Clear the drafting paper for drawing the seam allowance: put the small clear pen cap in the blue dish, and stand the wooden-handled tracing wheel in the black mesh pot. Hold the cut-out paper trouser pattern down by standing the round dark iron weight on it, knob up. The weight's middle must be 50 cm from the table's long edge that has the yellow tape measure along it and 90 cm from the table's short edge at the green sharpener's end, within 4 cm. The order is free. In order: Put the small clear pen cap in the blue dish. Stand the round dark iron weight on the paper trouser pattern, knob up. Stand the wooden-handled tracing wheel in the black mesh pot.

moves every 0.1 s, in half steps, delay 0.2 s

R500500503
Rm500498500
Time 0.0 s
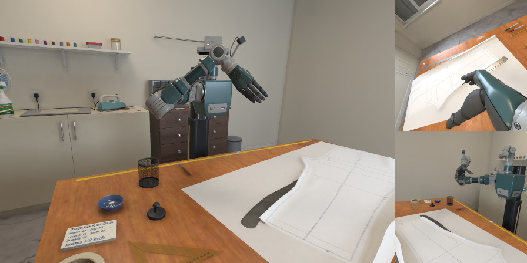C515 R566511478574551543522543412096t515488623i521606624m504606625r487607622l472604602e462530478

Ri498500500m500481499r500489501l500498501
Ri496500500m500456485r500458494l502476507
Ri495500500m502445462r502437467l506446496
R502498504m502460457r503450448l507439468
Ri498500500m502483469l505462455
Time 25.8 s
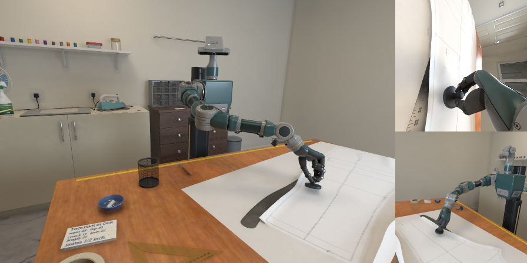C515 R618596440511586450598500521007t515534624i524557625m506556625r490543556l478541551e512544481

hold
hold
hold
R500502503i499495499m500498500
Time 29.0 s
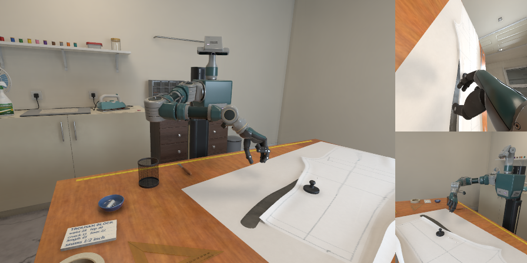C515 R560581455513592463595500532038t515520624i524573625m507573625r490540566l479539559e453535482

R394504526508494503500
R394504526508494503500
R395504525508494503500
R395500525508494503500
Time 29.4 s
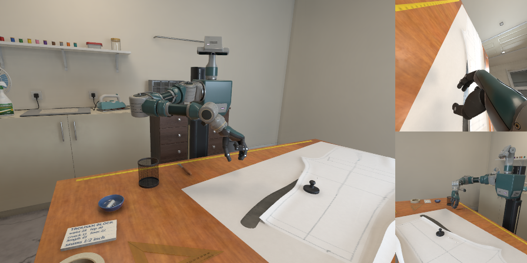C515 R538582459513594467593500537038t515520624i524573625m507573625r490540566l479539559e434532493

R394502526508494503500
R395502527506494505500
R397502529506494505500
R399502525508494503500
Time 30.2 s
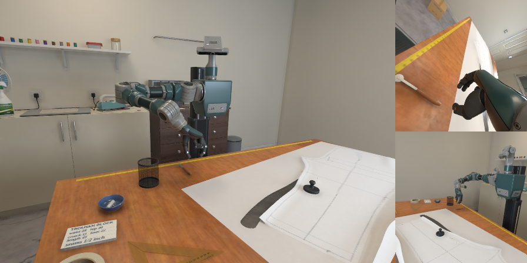C515 R497585469512596476590500544038t515520624i524573625m507573625r490540566l479539559e412520519

R496504505
hold
hold
hold
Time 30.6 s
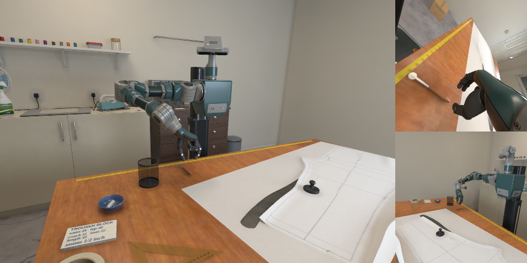C515 R494587470512597477590500544038t515520624i524573625m507573625r490540566l479539559e411519520

R502500501t500498501i500504501m500497499
Rt500489502i498513502m499485490
Rt500478501i496523501m498475474
Rt500473498i493525498m499475460
Rt500478497i494519497m499487465
Rm501496478
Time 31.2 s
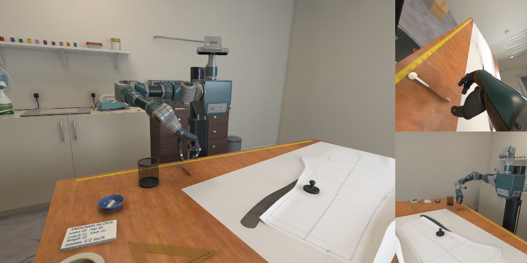C515 R494587470512597477590500544052t515505626i522591627m506552606r490540566l479539559e411520520

Ri497504499m501499491
Rm501500496
Rt500507502i499498501
R499508504t500512502i500494502
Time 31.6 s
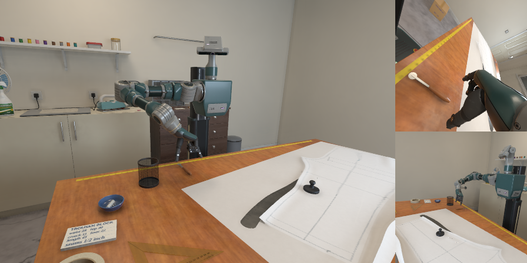C515 R494587470512597477590500544072t515488623i515606624m506544576r490540566l479539559e411520520

R496520505t500516501i500489501
R494528505500498500500i500487501
R494530505t500509499i500490499
R495530506t500510500i500490500
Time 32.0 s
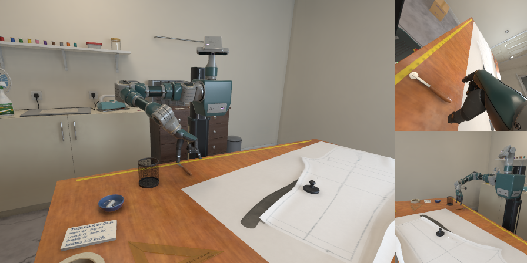C515 R494589470512597477590500544053t515502625i515595626m506544575r490540566l479539559e411520520

R497532508499498502500t500514500i500489500
R498532506t500512500i500488500
R498534503t500499500i500497500
R497534500t500503500i500496500m500499498r500500499l500500499
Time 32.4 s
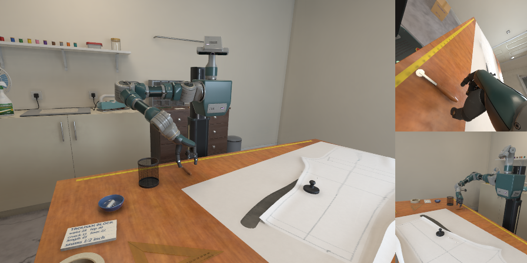C515 R493596471512597477589500545032t515515624i515581626m506544575r490540566l479539559e411521519

R500532500t500501500i500496500m500500499r499500500l500499500
R502520501i500495500r500500501
R502510504t500501500r500500501l500500501
R500502503t501507499i501493499m500500499r500500499l500501499
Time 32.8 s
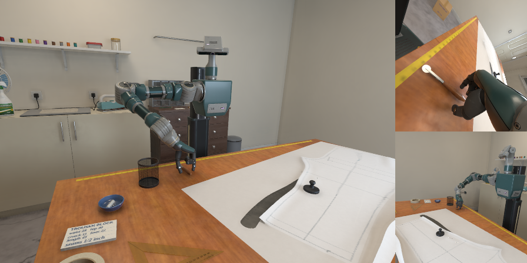C515 R492602471512597477589500545027t515518624i515576626m506544574r490540565l479539559e412522518

Rt501511498i501489498m500500497r500500497l501500497
Rl501500497
Rt500505499i500496499m500500497r500500497l501501497
Rt500499501i500501501m500500497r500500497l501500497
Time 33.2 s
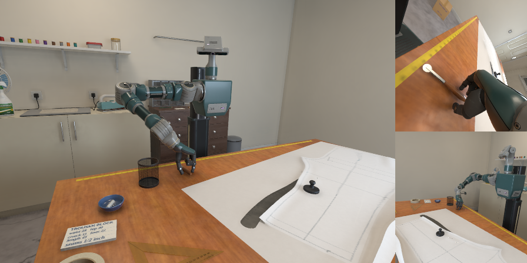C515 R493603471512597477589500545014t515526623i516567624m506544572r490540564l479539558e412522517

Ri500503501m500500497r500500497l500500498
Rt500496501i500504501m500500497r500501498l500501498
Rt500501500i500499500m500500499l500501500
Rt501508499i501492499
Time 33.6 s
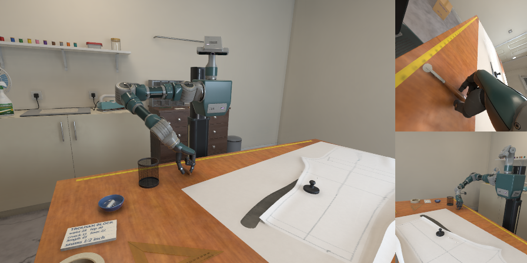C515 R492603471512597477589500545012t515527623i516565624m506544568r490540561l479539554e412522517

Rt501515496i501485496r500501499l500500499
Rt501517495i502484495m500501498r500501498l500501498
Rt501515495i502486495m500500497r500501497
R502494504t501508498i501492498m500500497l500501498
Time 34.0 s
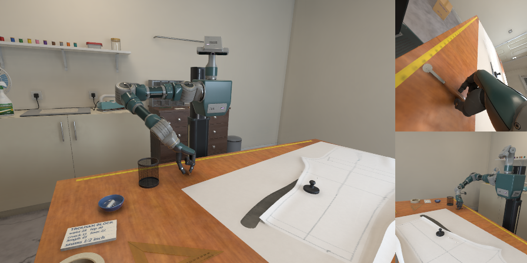C515 R492604471512597477589500545004t516533623i516560624m506544567r490541560l479540554e412522517

R501486506t500502500i500497500m500501498r499501498
R501476506m500501498
R503468502t501505499i501495499
R506458502t501506499r500501499
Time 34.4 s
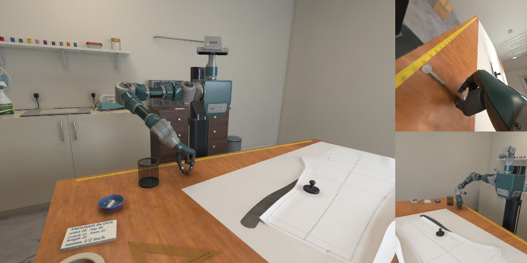C515 R492602471512597477589500545005t515533623i516560624m507545564r490542557l478542551e412521518

R507456500i501494499
R504470501
Rt501506499i501493498
Rt501507499
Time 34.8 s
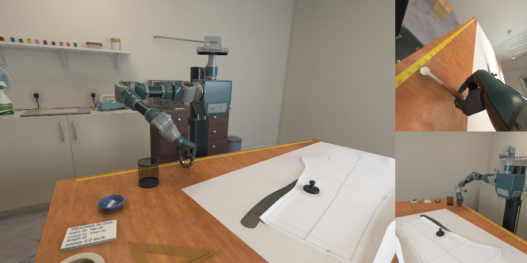C515 R493594471512596476589500545004t515533623i516560625m507545562r490543556l478542551e411520520

Ri501493498
hold
Rt501508498i501492498
R495484496494500498500
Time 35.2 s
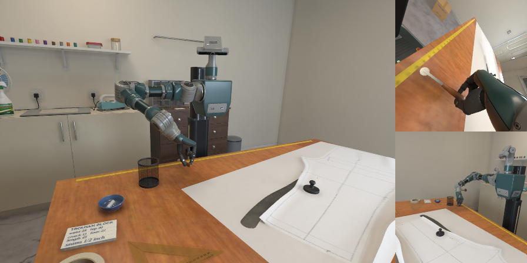C515 R493594471512597477589500545004t515533624i516560625m507545562r490543556l478542551e411520520

R486460485483504493500e484486533
R475440477472506487500e475480554
R469434472466508485500
R464432471463508483500
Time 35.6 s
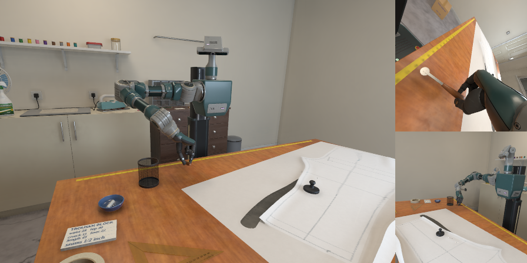C515 R491589468514594469590501544004t515533624i516560625m507545562r490543556l478542551e408518525

R458434469462508484500
R451434472463508486500
R447436474463506486500
R446438473463506486500e487514565
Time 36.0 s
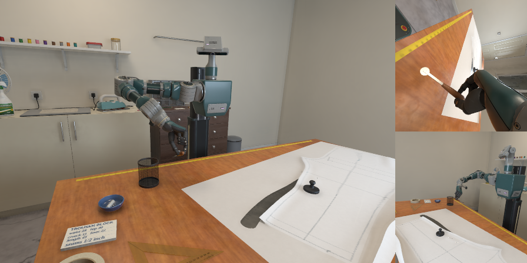C515 R483574461522581445592501539004t515533624i516560625m507545562r490543556l478542551e404513540

R445440470462508487500e489524562
R448444466462508487500e492534551
R446452465462508487500
R448454459461506486500
